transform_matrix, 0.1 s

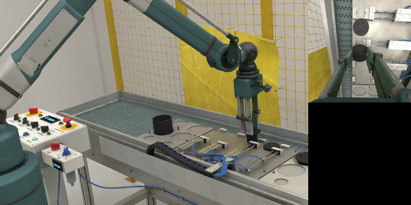R 429 -883 74, 0 0 -100, -73 69 0, 51. Camera -1254 -676 753, 95 10 -31, 6 -99 -12
matrix: -0.686 -0.728 0.001 0.429 -0.728 0.686 -0.001 -0.883 -0.001 -0.001 -1.000 0.074; gripper: 0.051

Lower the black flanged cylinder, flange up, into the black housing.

matrix: -0.686 -0.727 0.001 0.432 -0.727 0.686 -0.001 -0.878 0.000 -0.001 -1.000 0.103; gripper: 0.041
